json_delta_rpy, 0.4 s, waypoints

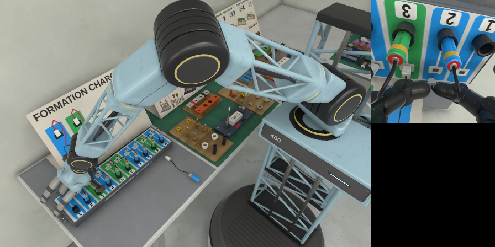R 691 -483 60, 16 -40 -90, 97 25 6, 4, tips 0 -16 159, 30 101 173, 0 11 161, -30 100 173. Base. Camera 779 184 915, -48 -52 -70, -74 67 1

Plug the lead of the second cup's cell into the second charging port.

{"arm": {"position": {"x": 2.2, "y": 3.9, "z": 4.0}, "rotation": {"roll": 14.4, "pitch": 3.0, "yaw": -2.4}, "grip": 0.00, "thumb": {"thumb_x": 0.0, "thumb_y": 4.3, "thumb_z": -2.7}, "index": {"index_x": 0.0, "index_y": -0.6, "index_z": 0.4}, "middle": {"middle_x": 0.0, "middle_y": -6.6, "middle_z": -3.8}, "ring": {"ring_x": 0.0, "ring_y": 0.1, "ring_z": -0.1}}, "base": {"forward": 0.2, "left": 0.0, "turn_left": 0.0}}
